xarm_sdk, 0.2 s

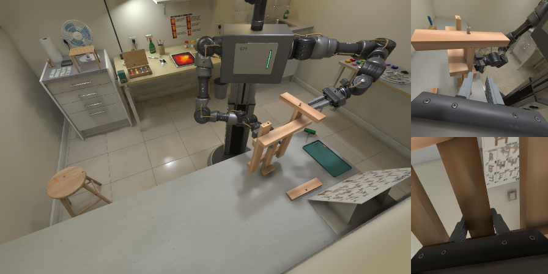R 481 116 251, 83 56 1, -56 83 0, 48. L 359 283 406, 15 -87 -46, -99 -15 -3, 28. Base. Camera 1135 -186 975, -69 -6 -73, -7 100 -2
right.set_servo_cartesian([480.8, 116.0, 251.3, -0.1, 89.2, 33.9])
right.set_gripper_position(368)
left.set_servo_cartesian([358.6, 282.6, 406.3, -176.0, -62.5, -84.7])
left.set_gripper_position(220)
base.move(0.0, 0.0, 0.0)

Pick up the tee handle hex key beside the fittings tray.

right.set_servo_cartesian([480.3, 115.4, 246.3, -35.1, 89.8, -1.2])
right.set_gripper_position(292)
left.set_servo_cartesian([335.3, 315.2, 358.9, -174.6, -63.4, -82.4])
